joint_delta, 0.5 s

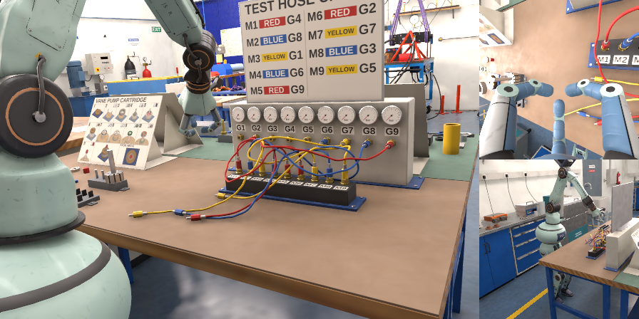R joints 2 16 119 63 32 64, 486 97 997, 35 45 -82, -39 -73 -57, 21, tips 0 -18 133, 16 10 133, -16 9 132. Torso joints 280. Base. Camera -315 -592 1179, 80 55 -25, 55 -83 -9

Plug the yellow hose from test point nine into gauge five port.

R471538568568438231501t500500500i499500500m500500500 B500500500
